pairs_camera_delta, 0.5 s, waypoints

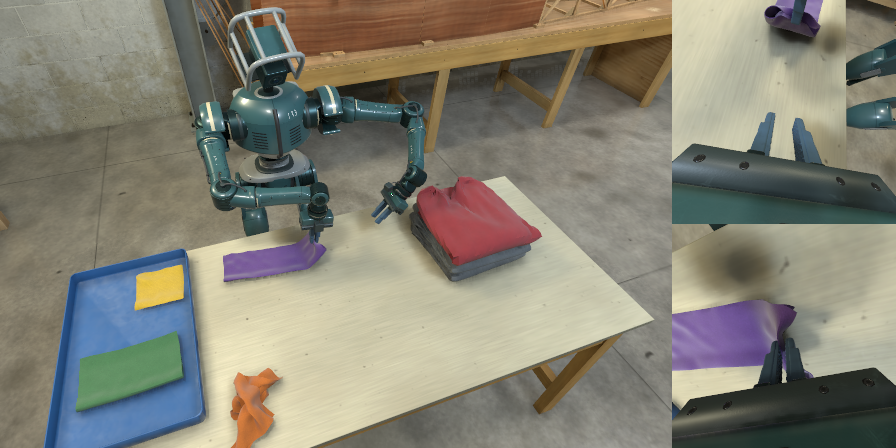R -79 55 1460, -12 73 67, 95 -10 28, 7. L 151 -25 1498, -61 68 40, -30 -67 68, 26. Base. Camera 1938, 0 -71 -70

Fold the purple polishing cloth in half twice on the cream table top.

R: position x=-41 y=-22 z=-33 rotation rx=+1.1 ry=+3.5 rz=-2.0 grip=-1 | L: position x=+0 y=+0 z=+0 rotation rx=+0.0 ry=+0.0 rz=+0.0
